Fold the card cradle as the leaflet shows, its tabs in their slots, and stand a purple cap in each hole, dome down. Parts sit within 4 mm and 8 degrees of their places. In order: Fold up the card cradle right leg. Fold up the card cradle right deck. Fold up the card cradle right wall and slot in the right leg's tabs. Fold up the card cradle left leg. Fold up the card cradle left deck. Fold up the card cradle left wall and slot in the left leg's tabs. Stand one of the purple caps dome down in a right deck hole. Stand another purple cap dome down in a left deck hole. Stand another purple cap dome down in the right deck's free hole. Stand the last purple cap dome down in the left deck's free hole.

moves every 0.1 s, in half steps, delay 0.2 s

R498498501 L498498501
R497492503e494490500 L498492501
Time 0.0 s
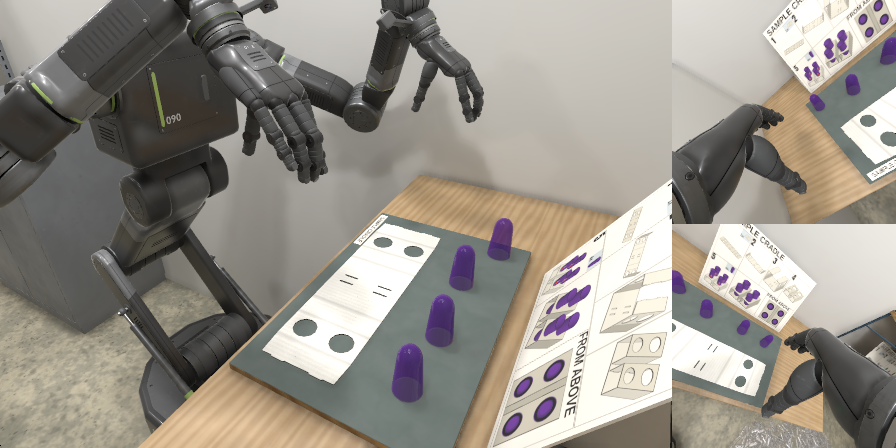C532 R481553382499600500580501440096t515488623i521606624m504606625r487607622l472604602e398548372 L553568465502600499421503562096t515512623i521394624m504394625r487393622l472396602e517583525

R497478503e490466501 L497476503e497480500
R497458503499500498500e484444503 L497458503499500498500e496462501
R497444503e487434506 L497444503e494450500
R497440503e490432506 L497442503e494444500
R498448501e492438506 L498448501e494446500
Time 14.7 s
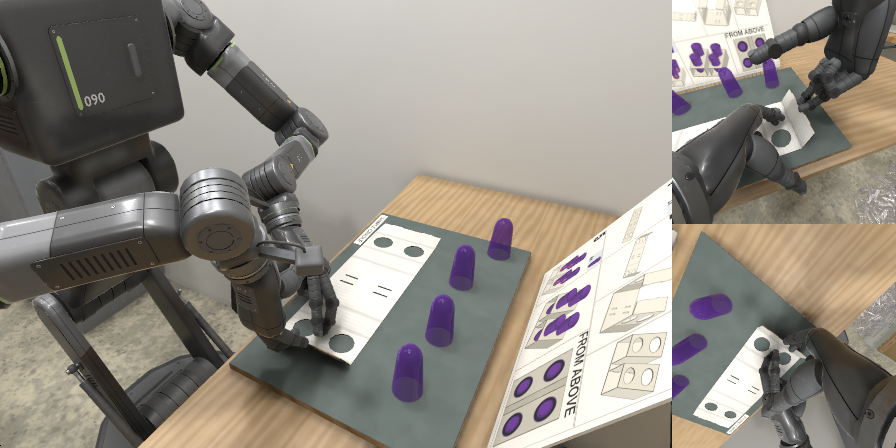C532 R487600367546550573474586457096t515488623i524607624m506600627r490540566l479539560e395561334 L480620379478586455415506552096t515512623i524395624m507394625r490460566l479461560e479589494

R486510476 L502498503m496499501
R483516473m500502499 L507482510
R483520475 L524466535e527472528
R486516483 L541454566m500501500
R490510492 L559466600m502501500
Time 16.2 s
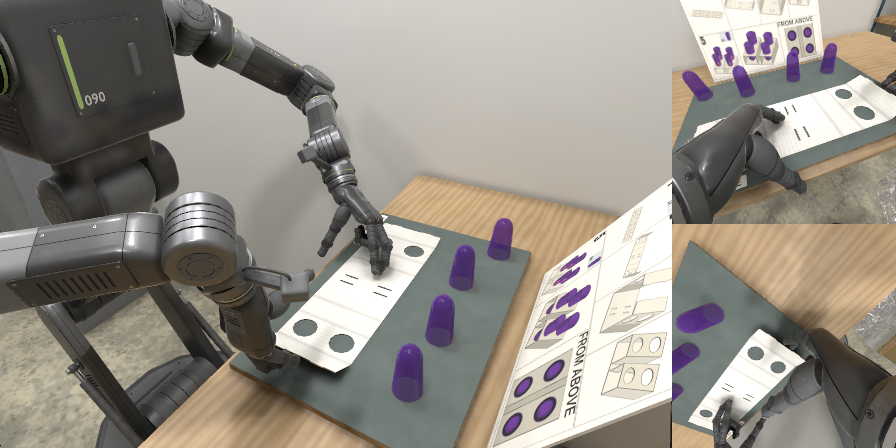C532 R483604361546549574475587458096t515488623i524606624m506606625r490540566l479539560e389562332 L505621416478586455415506553096t515512623i524395624m510392624r490460566l479461560e484573530

Lm495502502
R502500499
R501502497 Lm494502502
Lm493503502
hold
R502500499 Lm492503502
hold
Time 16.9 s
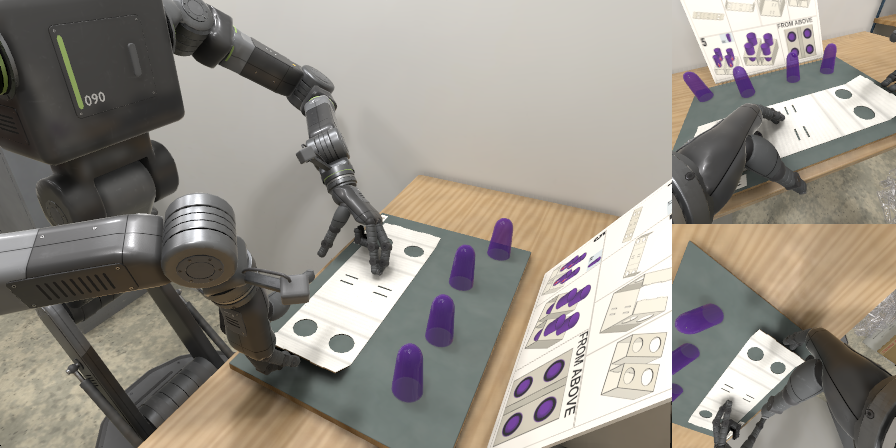C532 R483605361546549574475587458096t515488623i524606624m506606625r490540566l479539560e389562332 L505621416479586454415507553096t515512623i524395624m509393625r490460566l479461560e484573530

Lm492503502
R502498499 Lm492503502
R501496497
R503498501 Lm492504501
R508502509
R511500516 Lm492504501
R511488516
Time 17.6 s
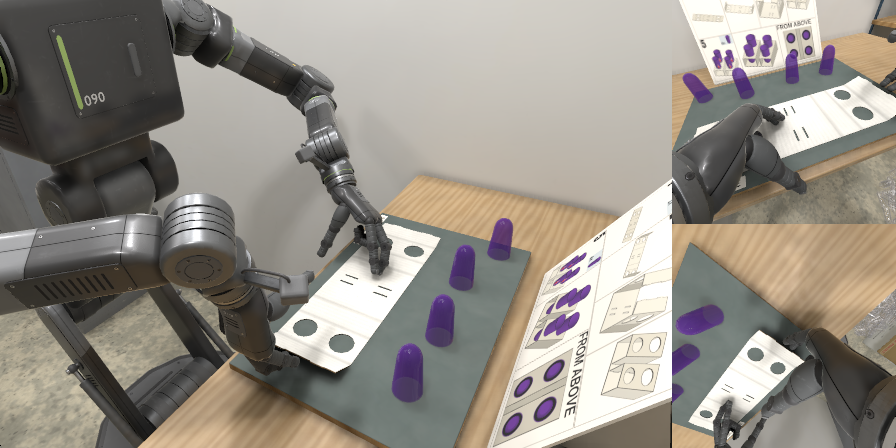C532 R484605361546549574475587458096t515488623i524606624m506606625r490540566l479539560e390562332 L504620416479586454416507553096t515512623i524395624m507393625r490460566l479461560e484573530

R511480516
R513480518
R515484521
R516486523m500499501
R517492525
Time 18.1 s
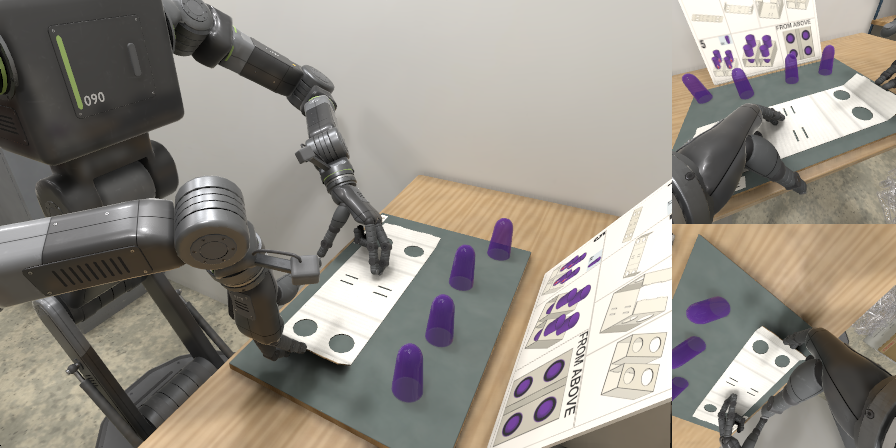C532 R486601365546550574474587457096t515488623i524606624m506607625r490540566l479539560e393561333 L504620416479586454416507553096t515512623i524395624m506393625r490460566l479461560e484573530

R518498526
R519506528497500502500
R519518528490500507500
R520524530485500510500
R522522531482500512500 Lm493505502
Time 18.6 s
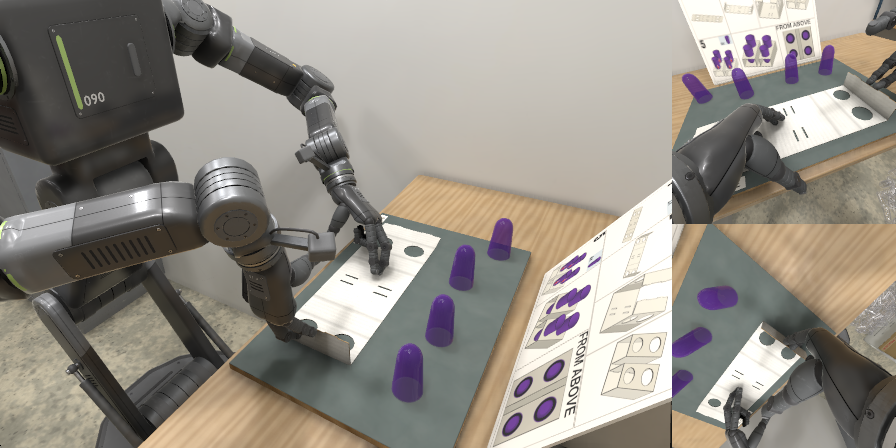C532 R490601371544553572473585454096t515488623i524606624m506606626r490540566l479539560e399561336 L504620416479586454416507553096t515512623i524395624m506393625r490460566l479461560e484573530

R523522533479500512500
R520526530477500513500
R518524522484500511500
R512520514492500506500
R507516507m501500500
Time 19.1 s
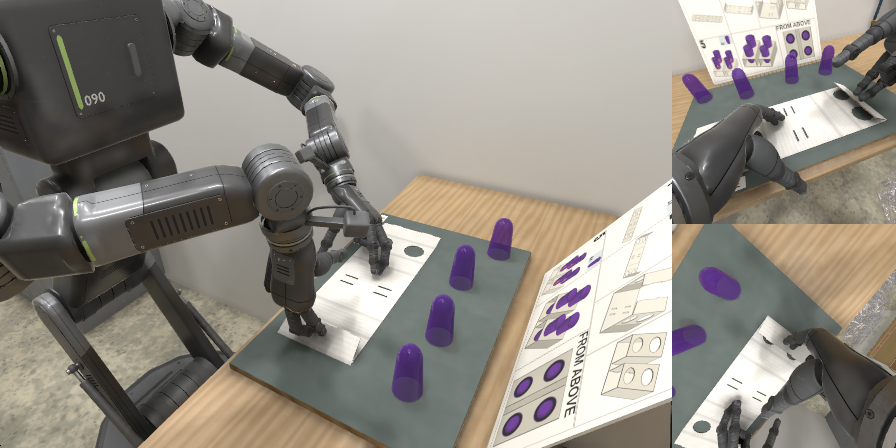C532 R495607378537569562464572441096t515488623i524606624m506606625r490540566l479539560e411560343 L504620416479586454416507553096t515512623i524395624m506393625r490460566l479461560e484573530

R502514503
R501512502500500500500m501501500
hold
Ri500501500m501504500
R501510504 Lm493506501
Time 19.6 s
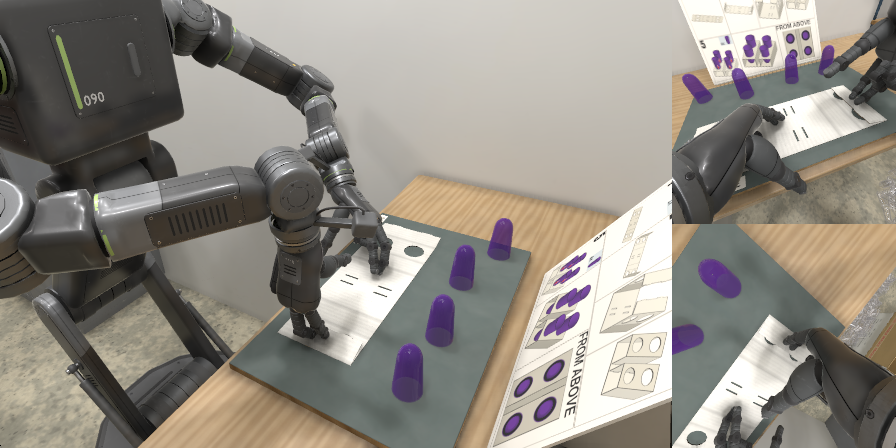C532 R496609379537571560463571439096t515488623i524605625m506604625r490540566l479539560e413560344 L504620416479586454416507553096t515512623i524395624m506393625r490460566l479461560e484573530

Rm501505500
Ri499502499m501506500
R499498498505500497500
R493480490510500493500m501507500
R483464473518500490500m500507499
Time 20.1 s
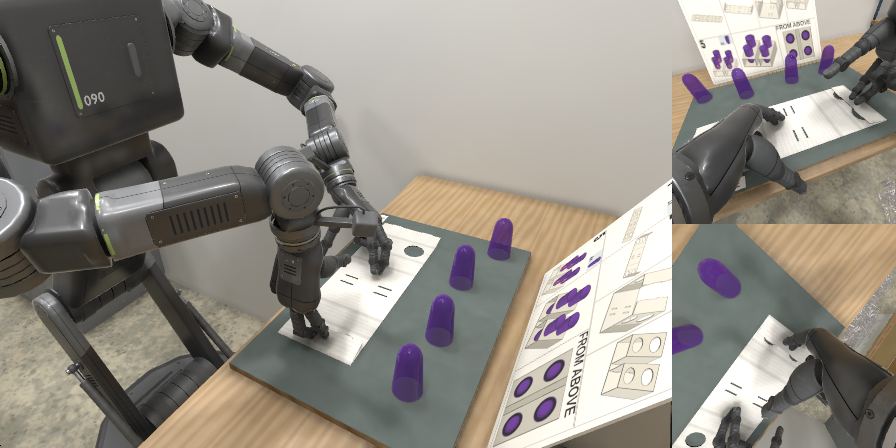C532 R495609379537571561464571439096t515488623i523604625m507604626r490540566l479539560e412560344 L504620416479586454416507553096t515512623i524395624m506393625r490460566l479461560e484573530

R474452455526500485500i501503499
R467460445527500483500m499501500
R462480438525500483500m499497500
R471508452518500488500m499496500 Lm493506502
R488538479
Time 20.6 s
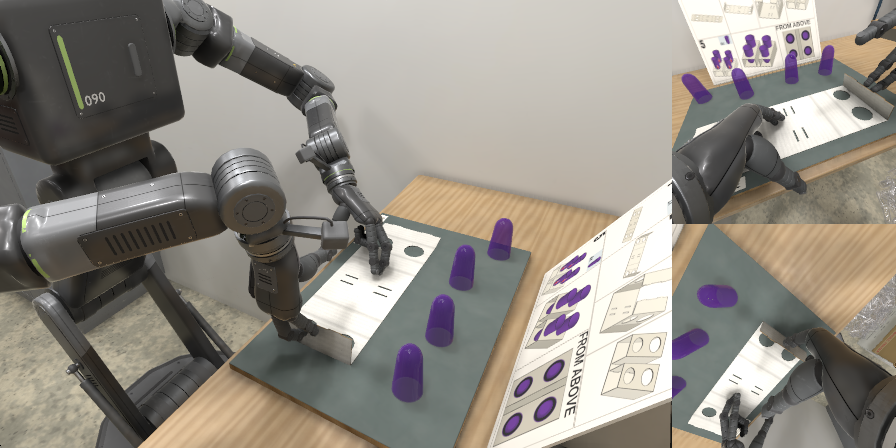C532 R489600368544554572473584454096t515488623i524605625m506610625r490540566l479539560e397560334 L505620416479586454416507553096t515512623i524395624m506393625r490460566l479461560e484573530

R502544499504500499500i500501500
hold
hold
R501500502
hold
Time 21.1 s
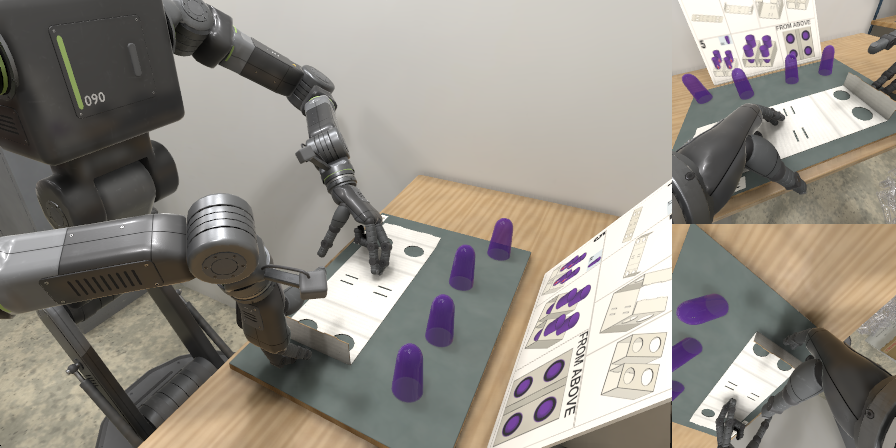C532 R487607366545549574475587458096t515488623i524606624m506607625r490540566l479539560e394564334 L505620416479586454416507553096t515512623i524395624m506394625r490460566l479461560e484573530

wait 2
R505510507
R510518515
R512516521
R513506523
R510504522
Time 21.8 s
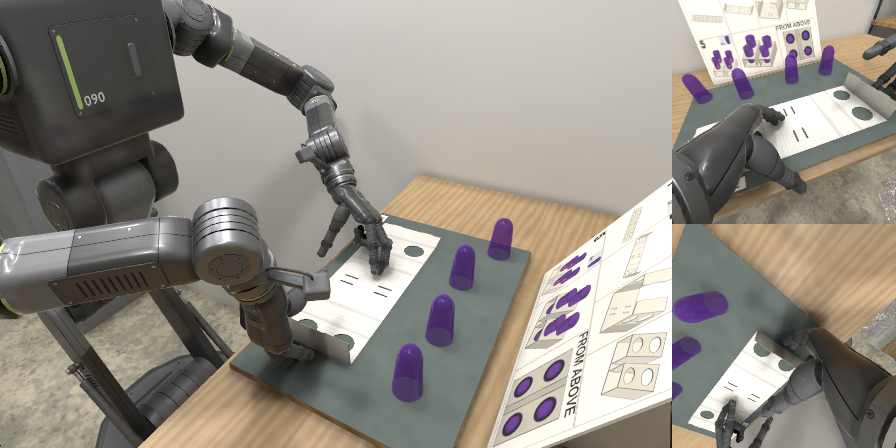C532 R488609367546549574474587458096t515488623i523605625m506606625r490540566l479539560e395564335 L504620416479586454416507553096t515512623i524395624m506393625r490460566l479461560e484573530

R509502516
R505494511502500499500m501501501 Lm494506502
R504486509i500501500
R506478508
R507474507i500499500m500497501
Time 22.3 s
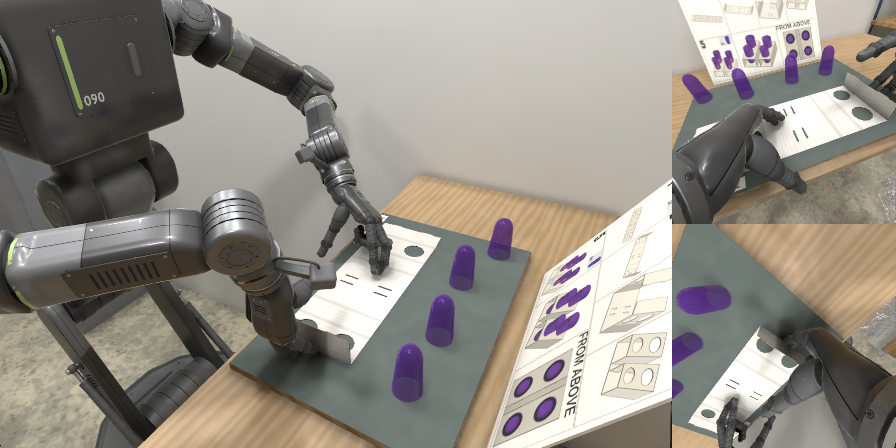C532 R490608370545550574474587457096t515488623i524607624m507609625r490540566l479539560e397564336 L505620416479586454416508553096t515512623i524395624m506394625r490460566l479461560e484573530

R508472512 Lm494506501
R510470515500500500500m500495501
R518470526488500508500
R526474538474500515500m500493501
R533478548468498520500i501504499
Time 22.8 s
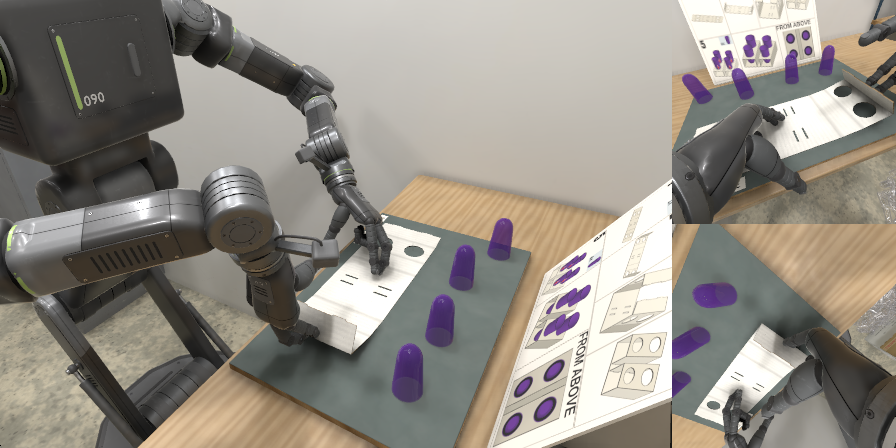C532 R491602372544554572472584454096t515488623i523603625m507610625r490540566l479539560e400561336 L505620416479586454416507553096t515512623i524395624m506394625r490460566l479461560e484573530

R534484552469500519500i501505498m500491501
R534490552473500517500i500504499m500491502
R531494549476500514500i500502499m500492501
R529500546485500510500m500494502 Lm495506502
R527504542493500505500m500498501
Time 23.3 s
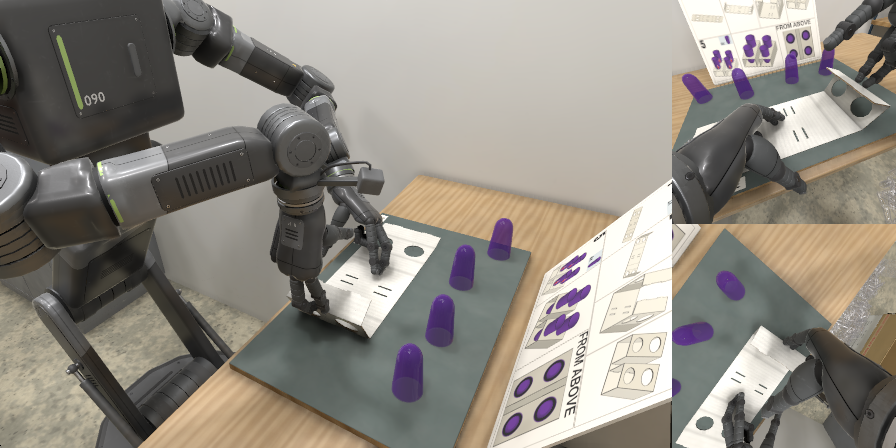C532 R498598383533577554460563434096t515488623i524606624m506603625r490540566l479539560e420552347 L505620416479586454416507553096t515512623i524395624m506393625r490460566l479461560e484573530

R523506537498500501500m500502501
R521510534m500505500
R518512529505502497500m500506500 Lm493506502
R511510519508502494500m500507499e502518511
R498496497503500498500m500508499e495510496
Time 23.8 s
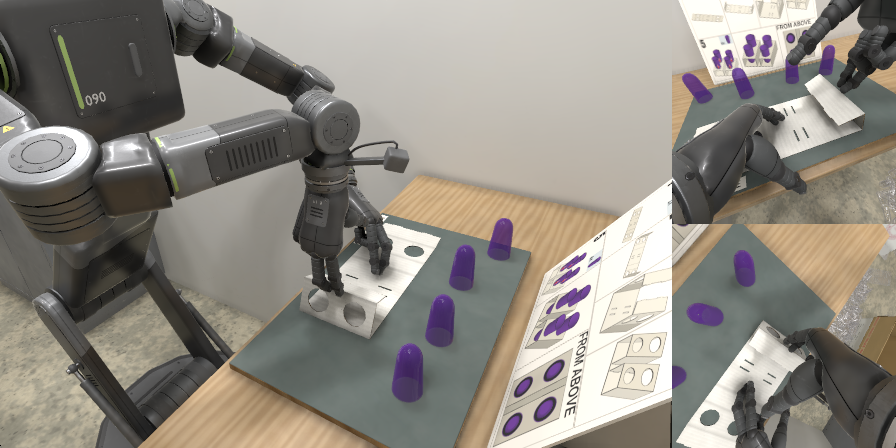C532 R504599392531579552459561432096t515488623i524606624m506600626r490540566l479539560e427551355 L505620416478586454416507553096t515512623i524395624m507394625r490460566l479461560e484573530

R485482474497500502500m500508499
R473482453497500502500m500508499
R462492438507500495500m500508499
R454502423531500481500 Lm492506502
R449510416552500469500m500507499
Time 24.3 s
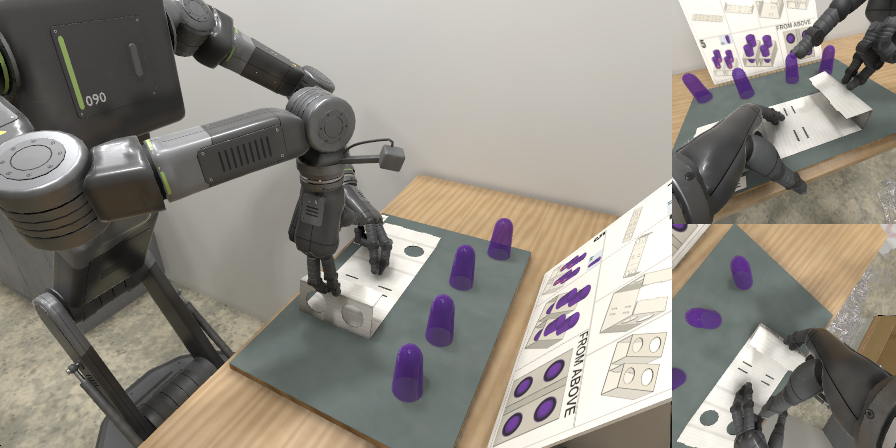C532 R500597386532578553459562433096t515488623i524606624m506605626r490540566l479539560e422552349 L505620416478586454416507553096t515512623i524395624m507393625r490460566l479461560e484573530

R455528424549500469500
R468542447535500476500m500500499
R491550484518500488500m500496500
R511546512m500495501
R517530525
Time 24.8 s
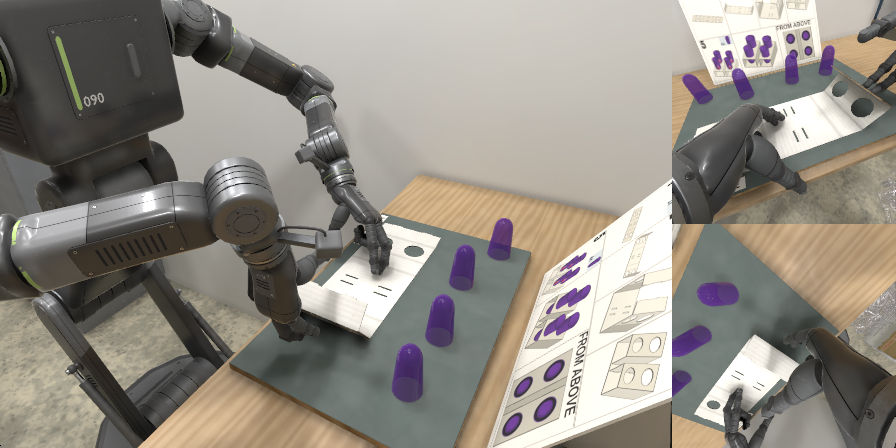C532 R490604371546549574475587458096t515488623i524606624m506610624r490540566l479539560e398563336 L505620416479586454416508553096t515512623i524395624m506394626r490460566l479461560e484573530

R512514518
hold
hold
hold
R510506515
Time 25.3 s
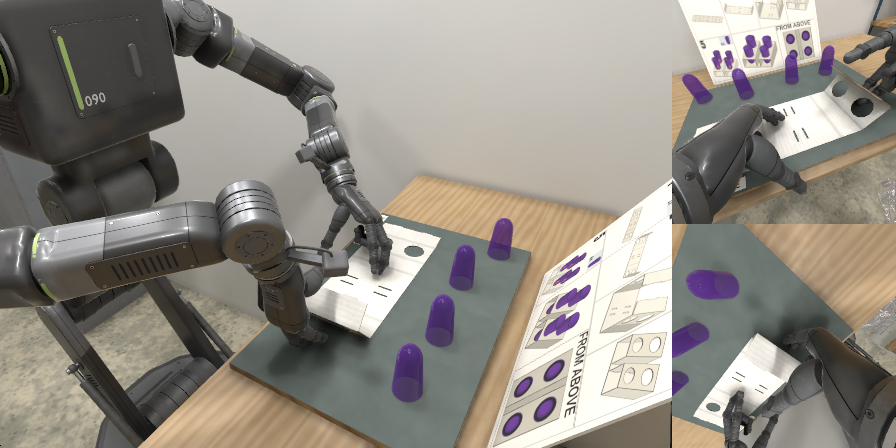C532 R493608375546549574475587458096t515488623i524606624m506606626r490540566l479539560e400565338 L505620416479586454416508553096t515512623i524395624m506394626r490460566l479461560e484573530

R520510530 Lm494505501
R522510536
R519508531
R515508526
R515510526
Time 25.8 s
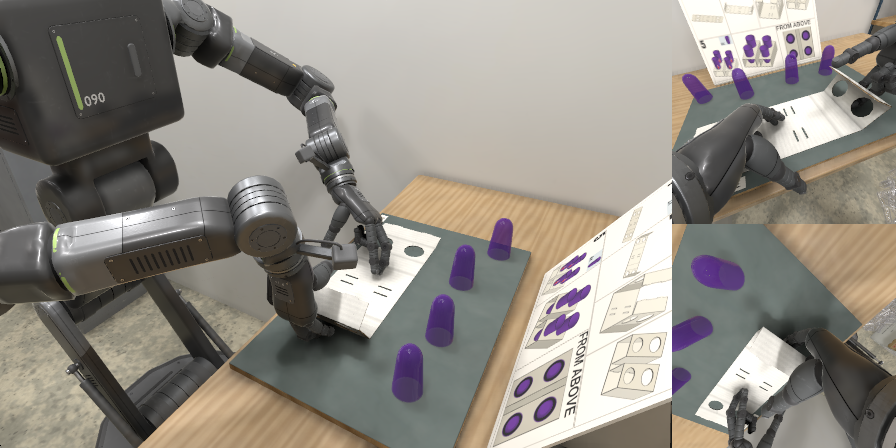C532 R496608380545550574474587457096t515488623i524606624m506606626r490539564l479539560e404566341 L504620416479586454416507553096t515512623i524395624m506393625r490460566l479461560e484573530

R511512519r500501502
R507510514m500499500 Lm494507502
R506508513r500502503
R506504513i500498501
R506500513m500497501r500503504 Lm495507502
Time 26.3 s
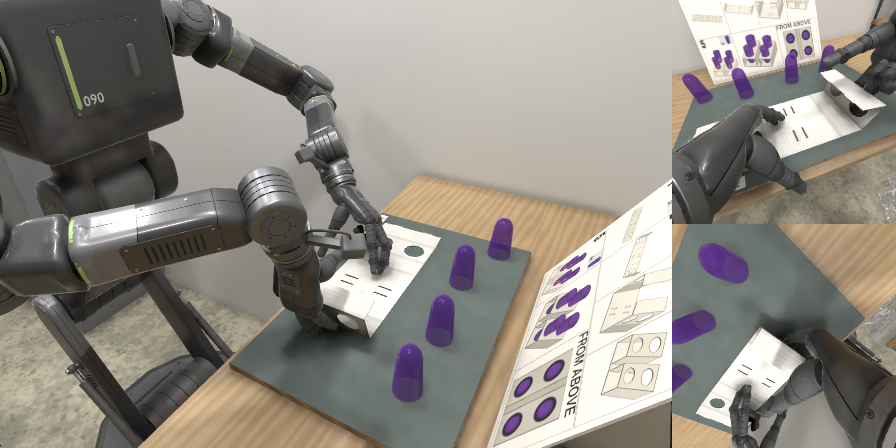C532 R497608382545551573473586456096t515488623i524608623m506609625r491538563l479539560e407565342 L504620416479586454416507553096t515512623i524395624m506393625r490460566l479461560e484573530

R504496512i500496501m500496501r499503504
R504492512m500494501r499503504
R505490511i499495501
R507486510i499497501m500495501r500500499
R507484510i499496501m500494501r500499499
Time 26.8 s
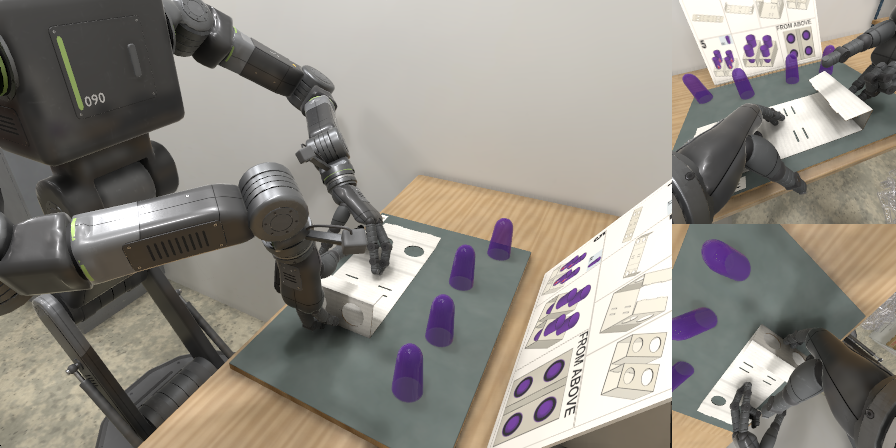C532 R498607383545551573474586457096t515488623i524606624m506609624r490541568l479539560e407565342 L505620416479586454416507553096t515512623i524395624m507394625r490460566l479461560e484573530

R507484514m500493502
R509484516i500495502r500499499
Ri500493502m500492502
R508494512m500491502
Rm500490502
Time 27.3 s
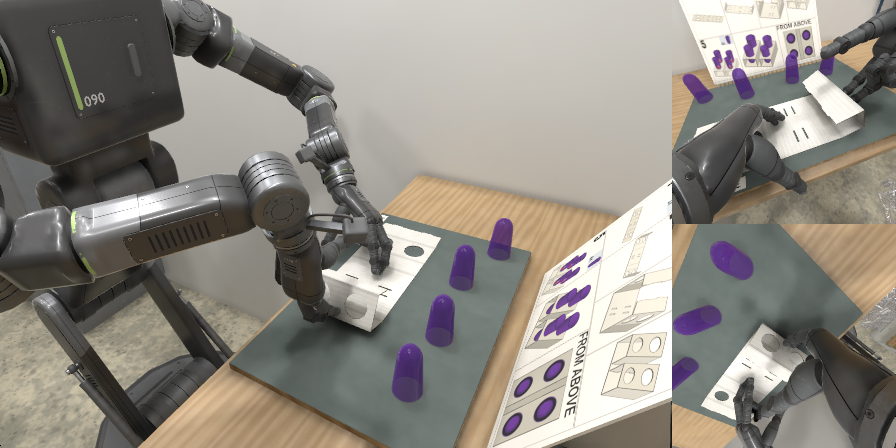C532 R498603384545551573474586456096t515488623i523601626m506610624r490540566l479539560e408564342 L505620416479586454415507553096t515512623i524395624m506394625r490460566l479461560e484573530

Ri500497501
Ri500502500m500490502
Ri500508498m500490502 Lm494506502
Ri501509498
Rm500490502
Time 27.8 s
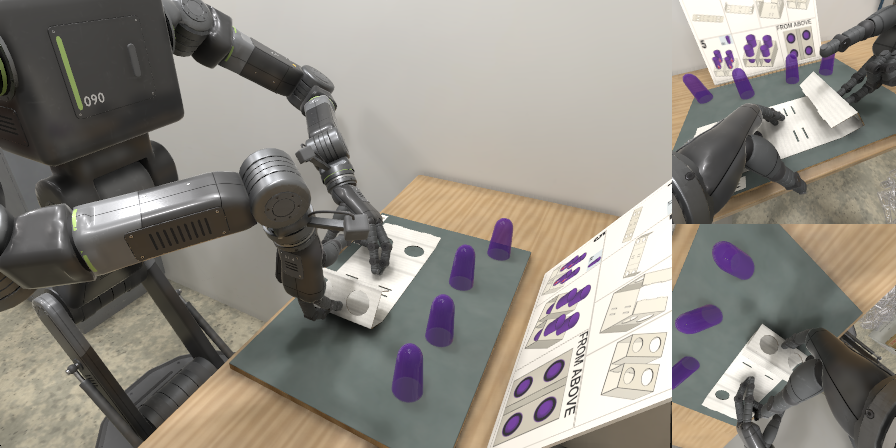C532 R498603384545551573473586456096t515488623i523599626m506607625r490540566l479539560e408563342 L505620416479586454415507553096t515512623i524395624m506394625r490460566l479461560e484573530

hold
hold
Rm501495502
hold
Rm501499502
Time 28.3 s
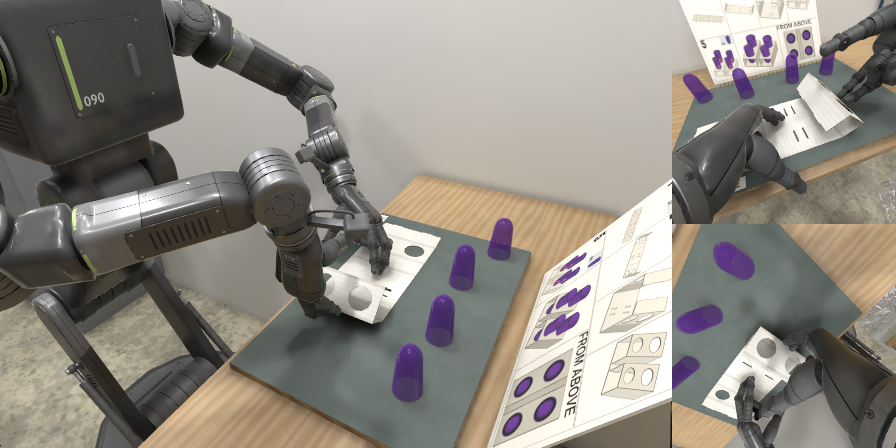C532 R498603384545551573474586456096t515488623i524605624m506601626r490540566l479539560e408563342 L505620416479586454415507553096t515512623i524395624m506394625r490460566l479461560e484573530

Rm501501502
Rm501502501
Rm501503501 Lm494506501
Rm501503500
hold
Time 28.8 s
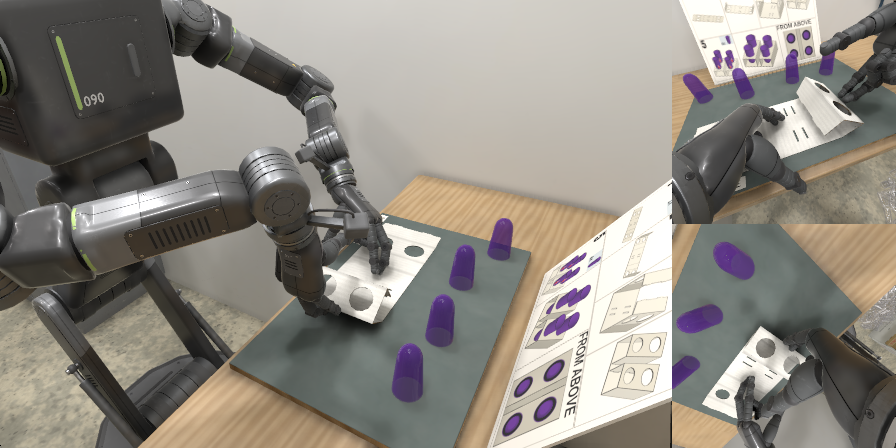C532 R498603384545551573473586456096t515488623i524605624m506604626r490540566l479539560e408563342 L505620416479586454415507553096t515512623i524395624m506393625r490460566l479461560e484573530

hold
Lm494506502
Rm501494501
Rm500493502
Rm500492502
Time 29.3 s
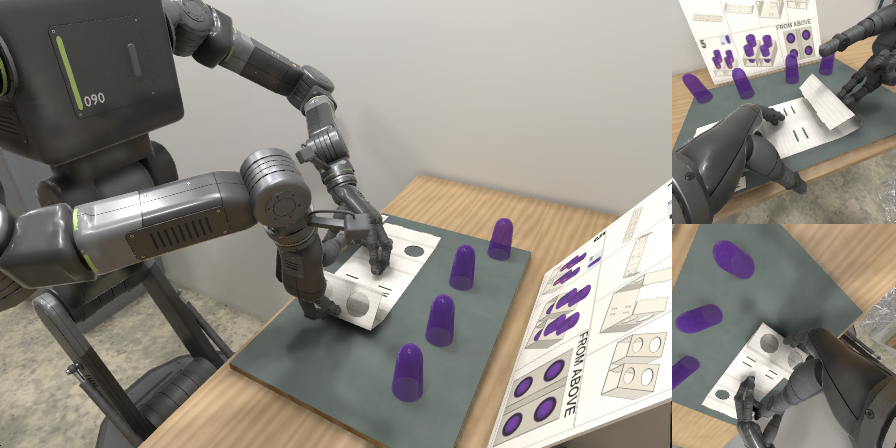C532 R499603384545551573473586456096t515488623i524605624m506611625r490540566l479539560e408563343 L505620416479586454416507553096t515512623i524395624m506393625r490460566l479461560e484573530

Rm500491502
R503502505m500490502
R498506497m501489502
R494514492
R497522495
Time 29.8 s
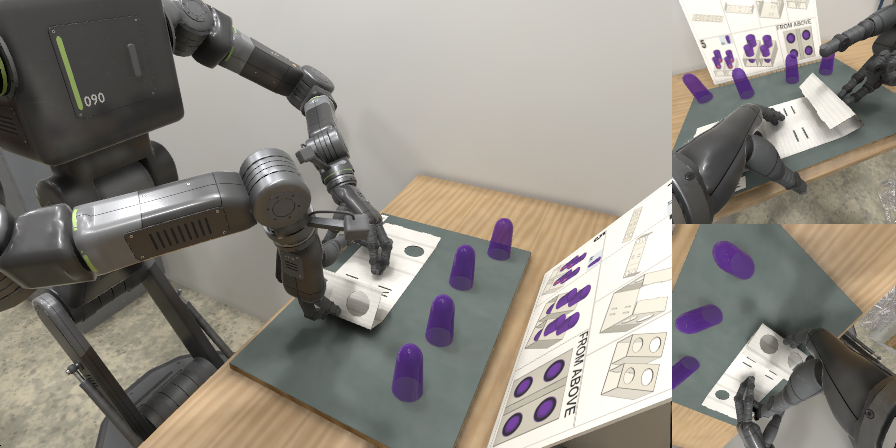C532 R498604383545551573474586456096t515488623i524605624m506606625r490540566l479539560e407564342 L505620416479586454416507553096t515512623i524395624m506393625r490460566l479461560e484573530

R502524503
R507522514m500497500 Lm494506503
R513512523
R515494526m500495501
R517482527 Lm494506502
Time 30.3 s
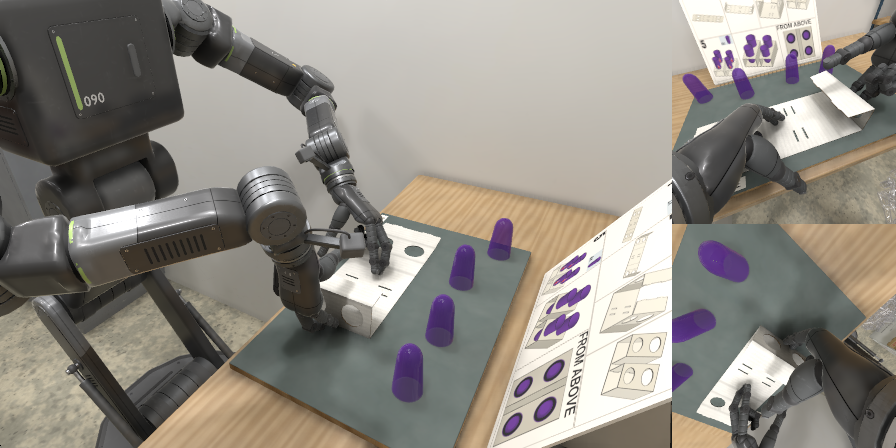C532 R498608383545551573473586456096t515488623i524606624m507606624r490540566l479539560e407565343 L505620416479586454415507553096t515512623i524395624m506394626r490460566l479461560e484573530

R519476528i499499500
R520476530m500489503
R522478536m500486503 Lm495506501
R519486535m500485503 Lm496506501
R508494512
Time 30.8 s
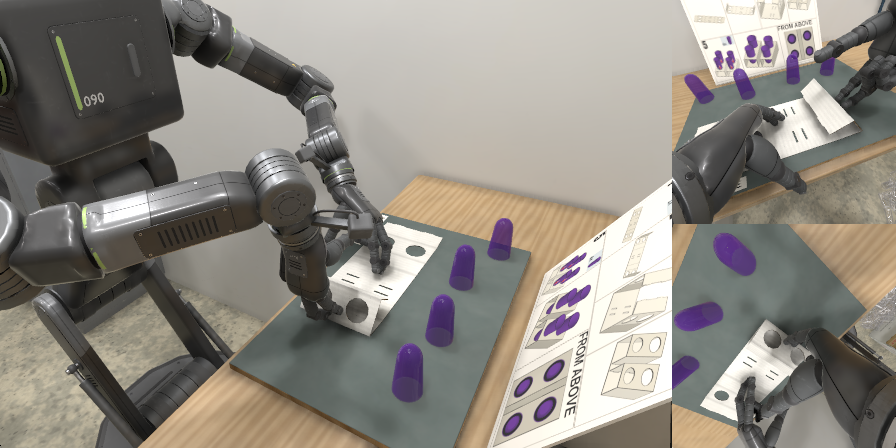C532 R501603388545551573474586456096t515488623i523605624m506603626r490540566l479539560e411563345 L505620416479586454415508552096t515512623i524395624m505393626r490460566l479461560e484573530

R498500494m500503500
R491508484i501499501m500507499
R488514482m500507499
R489516484m500506499
R493516486m500505499 Lm495507502
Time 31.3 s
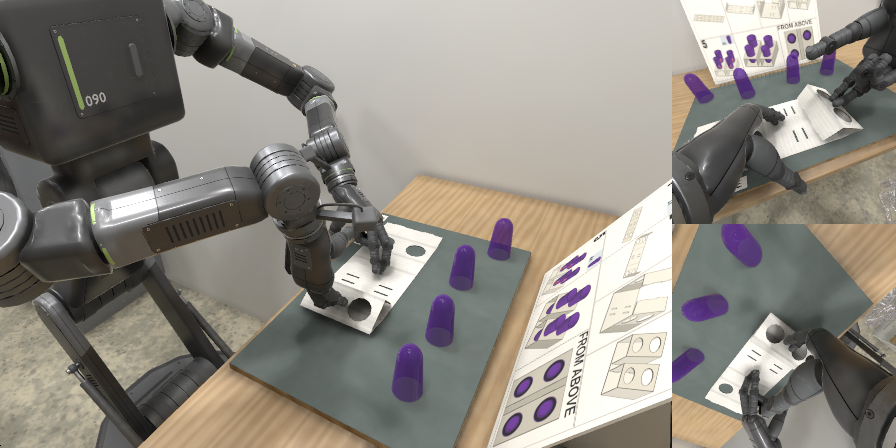C532 R501604388545550574474587458096t515488623i524606624m506603626r490540566l479539560e410564344 L505620416479586454415508553096t515512623i524395624m506393625r490460566l479461560e484573530

R496516491m500505499
R495514489m500505499
R487508477
R480502468m500506499
R477498463
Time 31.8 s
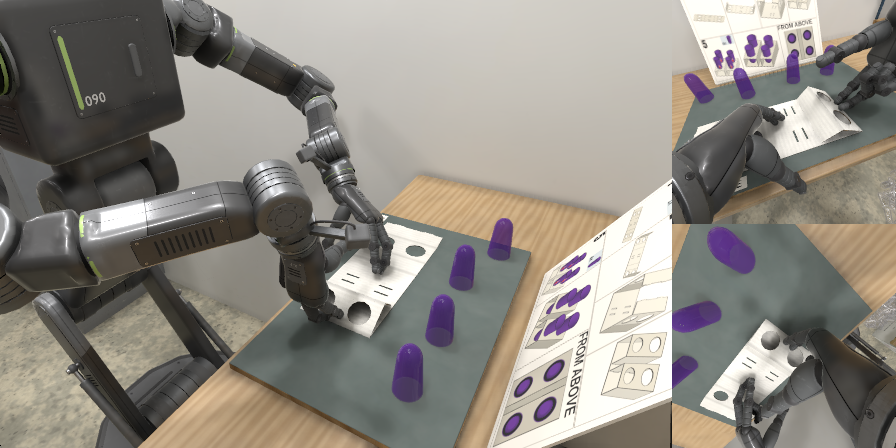C532 R498607384545550574474587458096t515488623i524605624m506606625r490540566l479539560e407565343 L505620416479586454415508553096t515512623i524395624m506393625r490460566l479461560e484573530

R480496468m500499500
R488498479m500497501
hold
hold
hold
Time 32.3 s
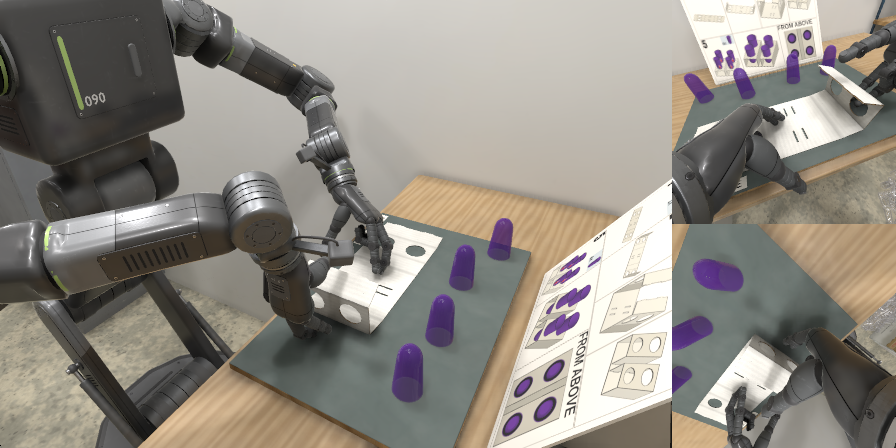C532 R494607378546549574475587458096t515488623i524605624m506607625r490540566l479539560e402565339 L505620416479586454415507553096t515512623i524395624m506393625r490460566l479461560e484573530

hold
R506510508500502500500
R509518516
R511516519
R510508515
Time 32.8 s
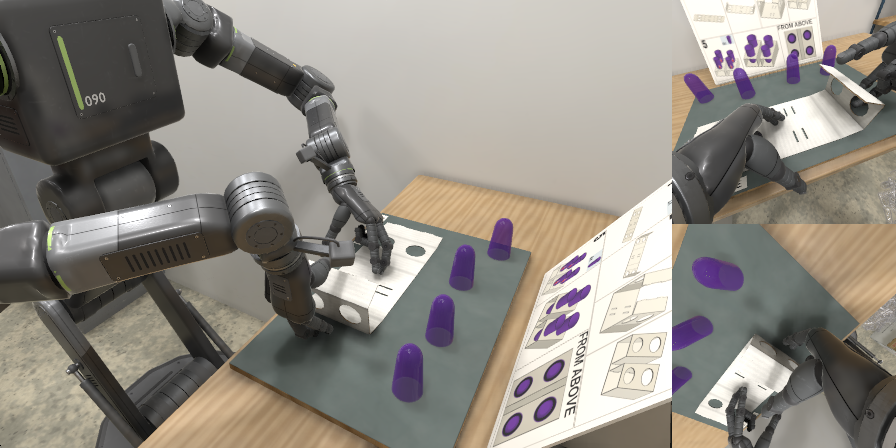C532 R495609380546549574474587458096t515488623i524605624m506606625r490540566l479539560e403566340 L505620416479586454415507553096t515512623i524395624m506393625r490460566l479461560e484573530

R513508518i500501500
R513508518
R509506513i500502499
R506504508
R505498507i500503499m501502500
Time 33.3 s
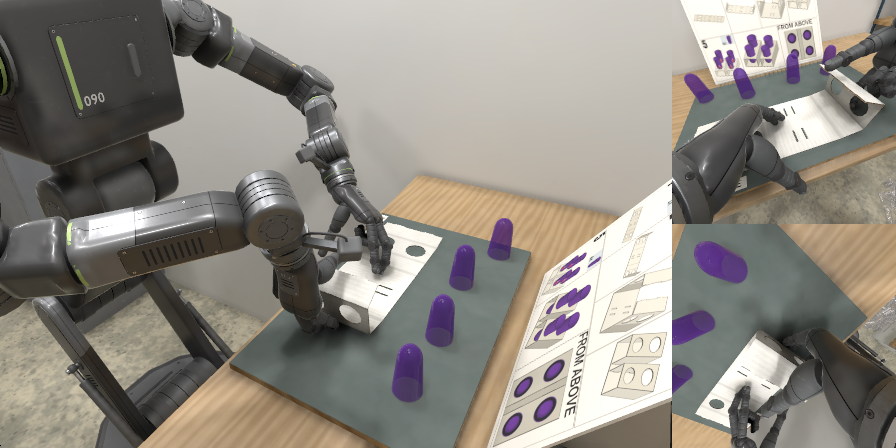C532 R497609382546551573474586457096t515488623i524604625m506605626r490540566l479539560e406566342 L505620416479586454415507553096t515512623i524395624m506393625r490460566l479461560e484573530

R505494507i500504499m501503500
R506488508i500504499
R506484508 Lm496508502
R507482510m500499500
R508484512
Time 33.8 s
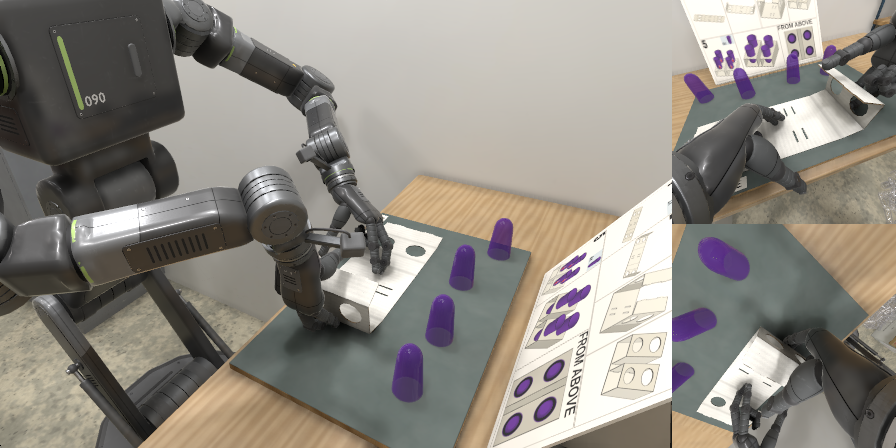C532 R498607383546550573474586457096t515488623i524608623m507609625r490540566l479539560e407565342 L505620416479586454415508553096t515512623i524395624m506394625r490460566l479461560e484573530

Ri500498501m500497500
Rm500496500
R502498503i500497501m500496501
Ri500497501m500496501 Lm495507502
Ri500497501
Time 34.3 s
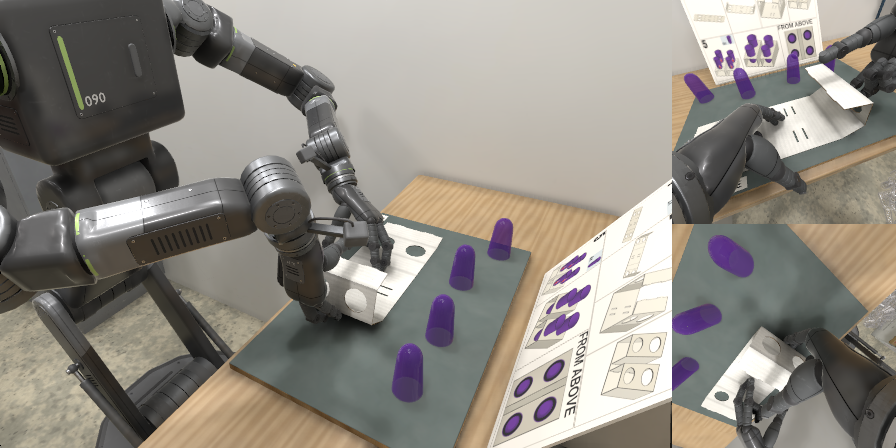C532 R499605385546550573474587457096t515488623i524608624m507608624r490540566l479539560e408564343 L505620416479586454415507553096t515512623i524395624m506394625r490460566l479461560e484573530

hold
hold
Rm499498501
hold
hold
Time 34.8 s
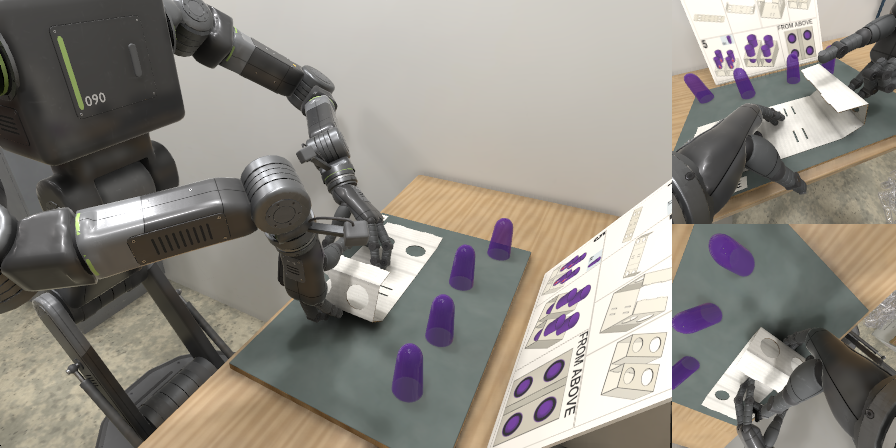C532 R499605385546550574474587458096t515488623i524606624m506606625r490540566l479539560e408564343 L505620416479586454415507553096t515512623i524395624m506394625r490460566l479461560e484573530

R505498507
R509496513
R513490518
R514486520
R515486521m501499500
